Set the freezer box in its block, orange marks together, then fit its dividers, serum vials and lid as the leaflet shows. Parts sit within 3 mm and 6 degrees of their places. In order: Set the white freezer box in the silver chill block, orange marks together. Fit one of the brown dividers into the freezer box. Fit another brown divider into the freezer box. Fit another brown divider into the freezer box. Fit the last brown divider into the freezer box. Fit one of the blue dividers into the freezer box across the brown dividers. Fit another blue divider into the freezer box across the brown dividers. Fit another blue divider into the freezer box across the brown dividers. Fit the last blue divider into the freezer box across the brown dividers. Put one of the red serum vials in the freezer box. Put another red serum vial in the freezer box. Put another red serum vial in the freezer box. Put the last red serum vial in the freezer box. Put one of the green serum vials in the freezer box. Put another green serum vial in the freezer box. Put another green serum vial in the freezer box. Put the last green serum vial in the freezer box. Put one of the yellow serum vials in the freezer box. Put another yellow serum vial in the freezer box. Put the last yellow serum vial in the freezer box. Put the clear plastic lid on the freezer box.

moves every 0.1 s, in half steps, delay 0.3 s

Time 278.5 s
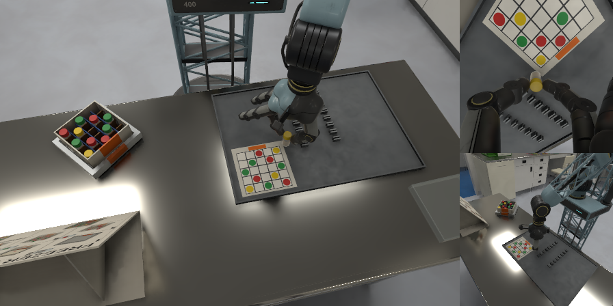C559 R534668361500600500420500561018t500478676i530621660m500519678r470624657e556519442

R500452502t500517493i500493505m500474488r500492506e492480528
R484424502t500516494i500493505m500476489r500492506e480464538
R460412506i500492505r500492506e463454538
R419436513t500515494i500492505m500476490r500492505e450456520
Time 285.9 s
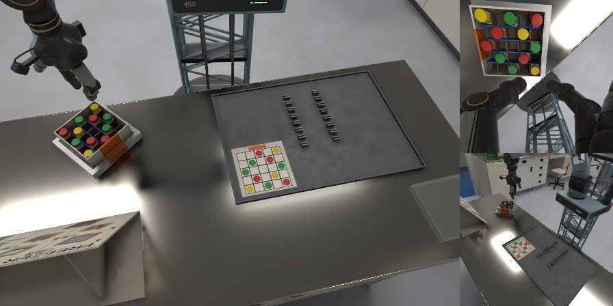C559 R406647380496600502421496561031t500472676i530623659m500526678r470625657e490505417

R501502508497444494500
R499502508497436494500
R499502508499432494500e463486524
R499502508499432494500e467490519
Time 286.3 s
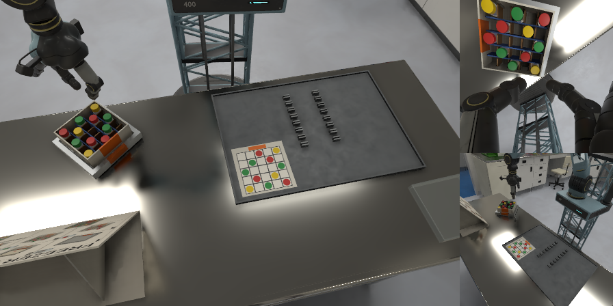C559 R406647381498600501411497546031t500472676i530623658m500526678r470625657e487503420

R499502508499434494500
R499502508501434494500
R499500508501434494500
R501502508503434493500
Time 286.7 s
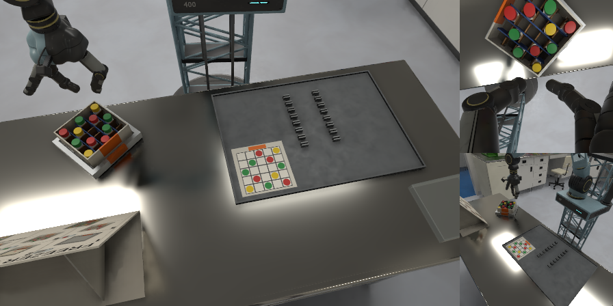C559 R406648383502600500400502498031t500472676i530623658m500526678r470625657e478500425

R502502510503434495500
R501500508503434495500
R499500506503434495500
R499502504506434497500
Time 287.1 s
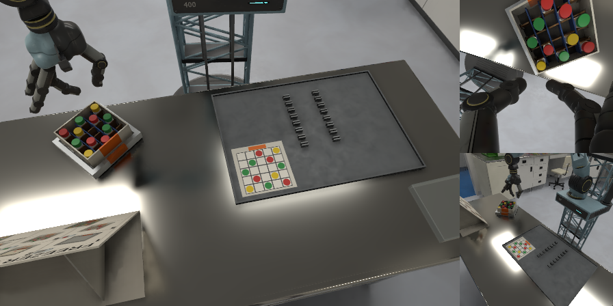C559 R406648385505600503414506450031t500472676i530623658m500526678r470625657e472498428

R499504504506434497500
R499502506506434497500
R497504509506436499500e498500498
R499512506506444499500e501504492
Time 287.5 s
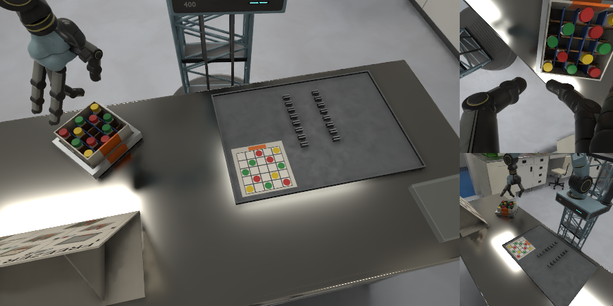C559 R406648386505599509448510415031t500472676i530623658m500526678r470625657e468498430

R503522504504456499500
R500530502502474500500
R500534502
R502530500500498502500
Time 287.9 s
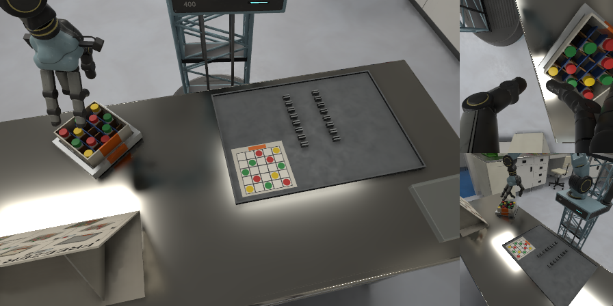C559 R406650388501599514493515401031t500472676i530623658m500526678r470625657e467498430

R500520500
R500508498
hold
hold
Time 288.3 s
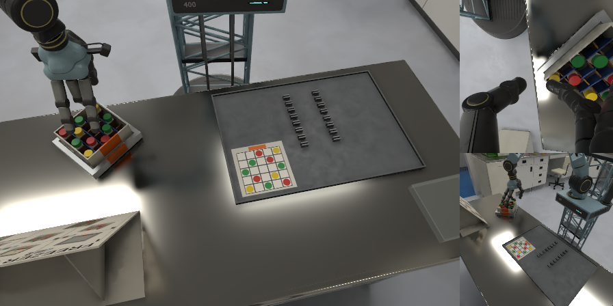C559 R406657388500599516505516401031t500472676i530623658m500526678r470625657e465501426

hold
R500500502
R500504502
R500508502
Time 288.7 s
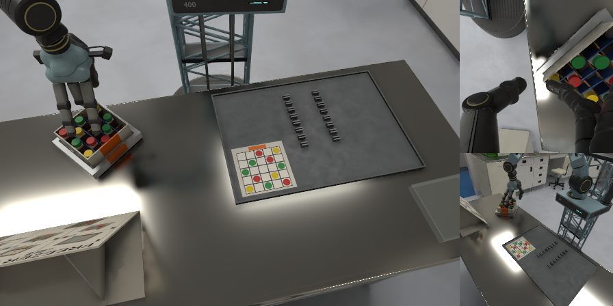C559 R406658388499599516505516401031t500472676i530623658m500526678r470625657e465501425

R498510500
R498510500
hold
R500498500
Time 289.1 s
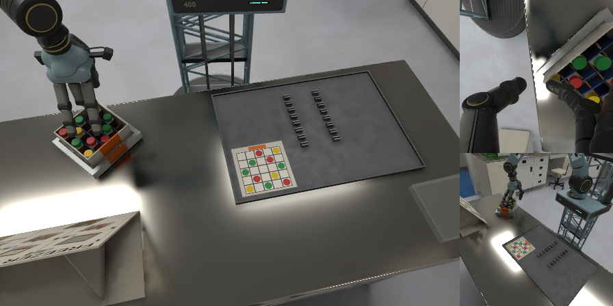C559 R406659388499599516505516401031t500472676i530623658m500526678r470625657e465502424

Rm500502501
hold
hold
hold
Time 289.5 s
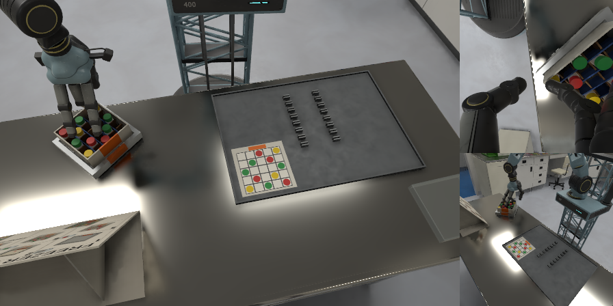C559 R406659388499599515505515401031t500472676i530623658m500526678r470625657e464502424

hold
R500502500
R500504500
Rm500501501
R502502498
R501502496
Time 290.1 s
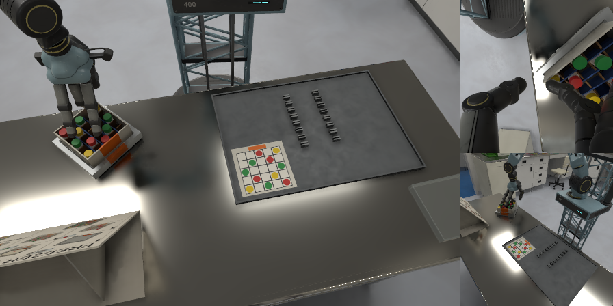C559 R406659388499599515505516401031t500472676i530623658m500526678r470625657e464502424

R501502496
Rm500503501
R502498498m500504502
R501478496m500505502
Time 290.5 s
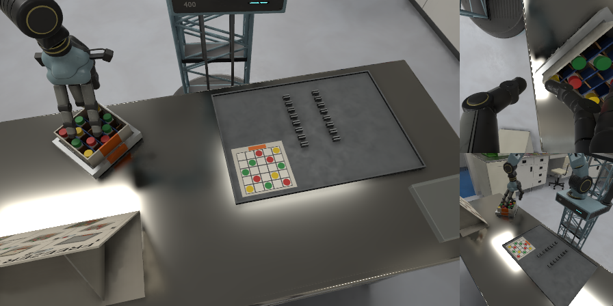C559 R406659387499599515505515401029t500472676i530623658m500524677r470625657e464502424

R500458486498500498500
R496456448490500500500m500500499
R492466410484500499500
R491474400484500499500
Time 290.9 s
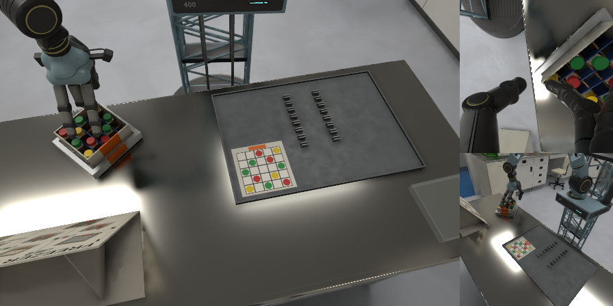C559 R406658387499599516505516401032t500472676i530623658m500527679r470625657e465501425

R489474417484500499500m500499500
R493480442488500500500
R497488466492500499500
R500498484
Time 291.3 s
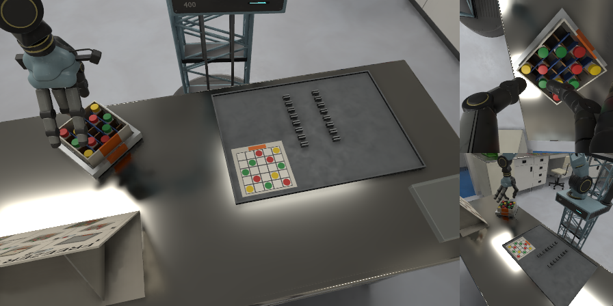C559 R405650371500600506505506400032t500471676i530623658m500527678r470625657e464501426

R499498496
hold
hold
Rm500501500
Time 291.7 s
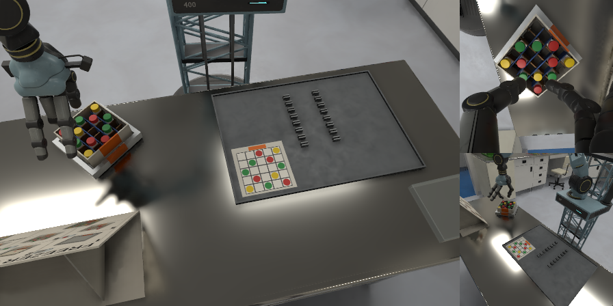C559 R404647362501600501505501400031t500471676i530623658m500526678r470625657e463501425

Rt500491504i500497502m500509503r500495504
Rt500470507i500486510m500528505r500485512
Rt500450504i500475516m500550503r500474518
Rt500445497i500479512m500551498r500472517
Rt500461494i500489505r500479511
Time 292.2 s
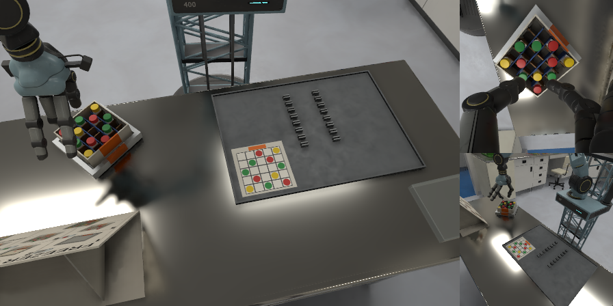C559 R404647362501600500505500400039t500468678i530620661m500531680r470622659e463501426

Ri500498500m500520495
Rt500489496i500503497m500509497
Ri500505496
R504500499t500497498i500505496r500499500
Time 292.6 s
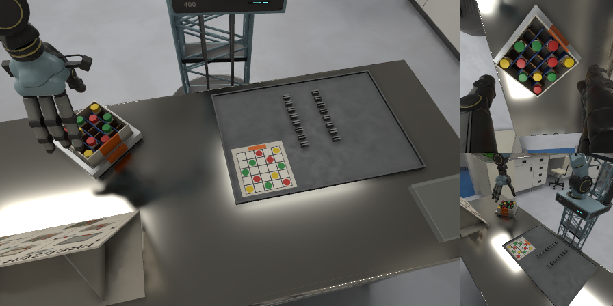C559 R404647362501600500505500400146t500414678i530591680m500584680r470593677e463501426

R521498495t500499499i500505496
R548498486
R584498479500498502500i500505496
R609500475i500500499
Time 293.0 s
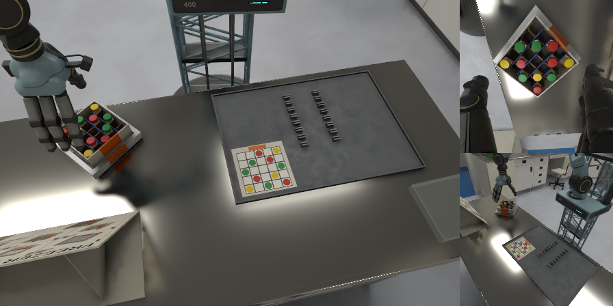C559 R405647362501600500505500400152t500408676i530589681m500590678r470591678e463501426

R626504474500496500500e558490507
R627504472i500497501e557494505
R627506472500496500500e555496504
R627504472e551498504
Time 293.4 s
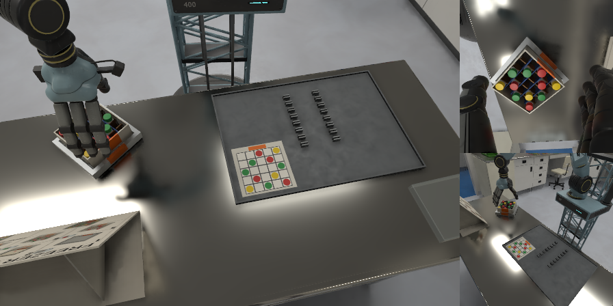C559 R424647358500600500506500400152t500408676i530593677m500591678r470591678e471499427

R629502472500496498500e551500502
R631502471
R631502471500498498500
R630502474500496500500
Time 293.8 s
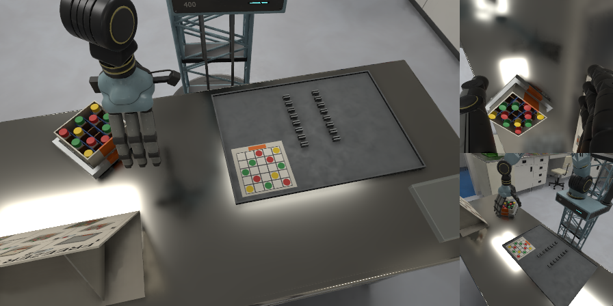C559 R451648352499600500508500400152t500407675i530591678m500591678r470591678e483498428

R628504474
R628506474500496498500
R628508474500496498500
R630506474
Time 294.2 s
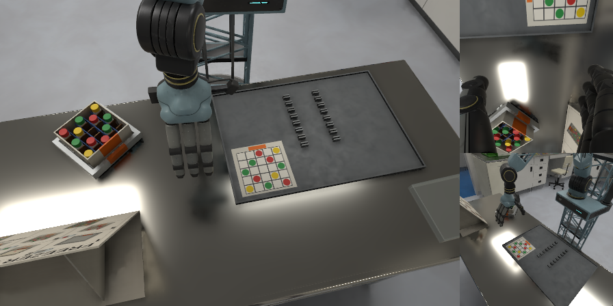C559 R479648346499600500511500401152t500407675i530590678m500591678r470591678e494499429

R632504475500498500500
R632504475500496498500e559522491
R629506472500496498500
R629504468498496498500
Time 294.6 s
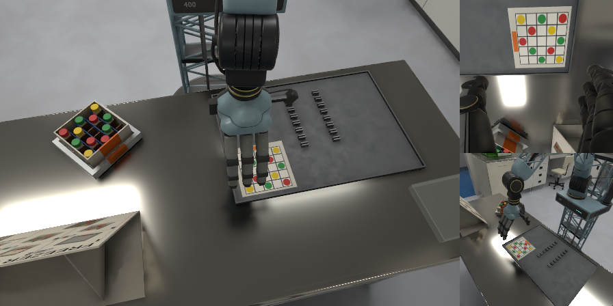C559 R507649341499600500512500401152t500407675i530590678m500591678r470591678e505502427

R627502468
R625500470500496500500
R625502472500496500500
R627504470
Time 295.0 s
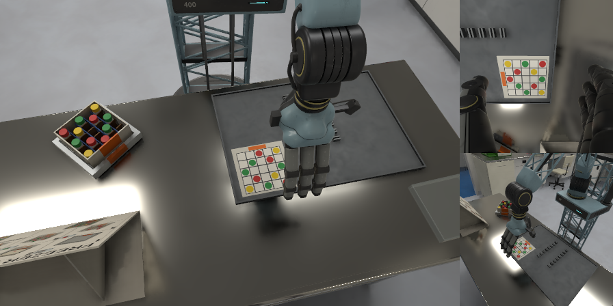C559 R535650335500600500515500401152t500407675i530590678m500591678r470591678e518508424

R627502468498496498500
R628500466e562552482
R631500470e564556484
R634502475500496498500e562560482
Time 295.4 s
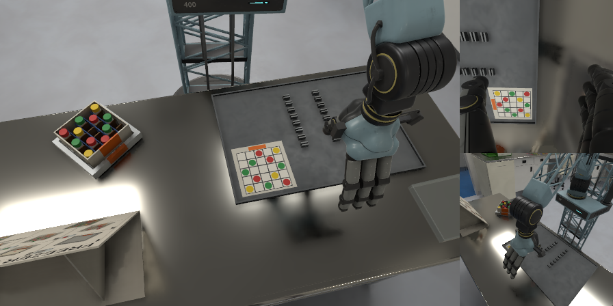C559 R562651329499600500517501401152t500407675i530590678m500591678r470591678e531516420

R630502476
R624504475498496498500
R624506475
R622506475498498498500
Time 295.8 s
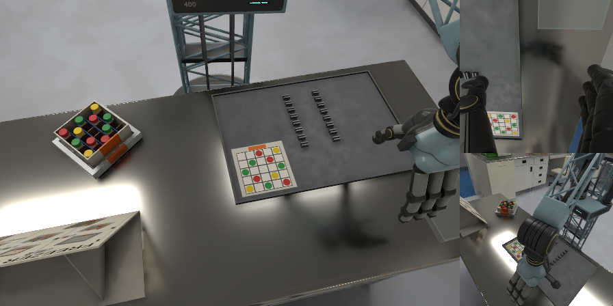C559 R591651323499600501520501402152t500407675i530590678m500591678r470591678e544528416

R607512475500498498500
R585520477500498498500
R558522483
R537520490498498498500
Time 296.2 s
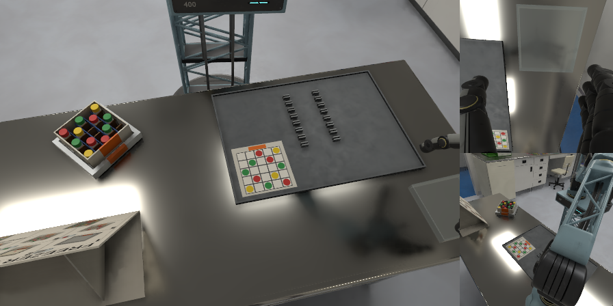C559 R617652318499600500521500402152t500407675i530590678m500591678r470591678e556545411

R519518495
R509518495
hold
R499502496
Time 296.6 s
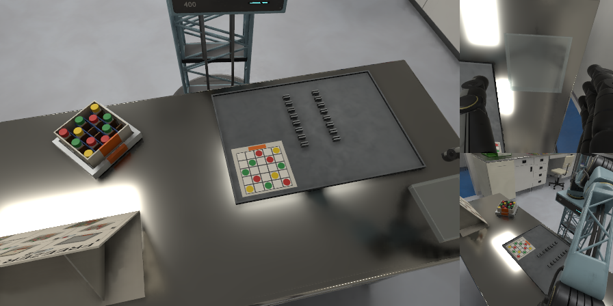C559 R629656315499600500523500403152t500407675i530590678m500591678r470591678e562561406

hold
hold
R498518502
R498536502
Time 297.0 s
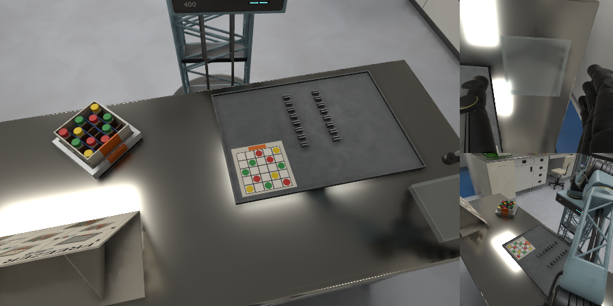C559 R630658314499600499523500403152t500407675i530590678m500591678r470591678e563564405

R498554502
R498560500502500498500
R496554503
R498538502
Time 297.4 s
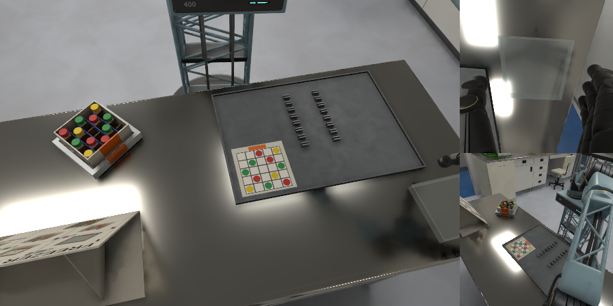C559 R630664314500600499523500403152t500407675i530590678m500591678r470591678e563565405

R501524504
R503516504
hold
R500502500t500503500i500498500m500498500r500498500
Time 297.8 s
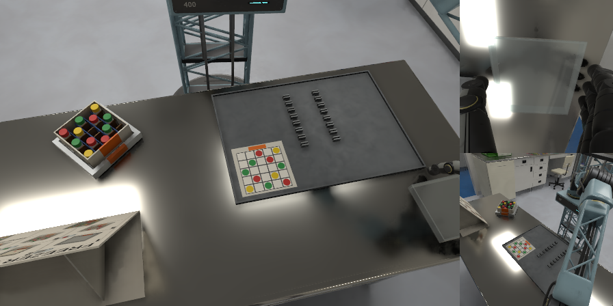C559 R629674315500600500523500403152t500407675i530590678m500591678r470591678e564569404

Rt500506500i500495500m500495500r500494500
Rt500509500i500492500m500492500r500491500
Rt500510500i500490500m500490500r500490500
Rt500510500i500490500m500490500r500495500
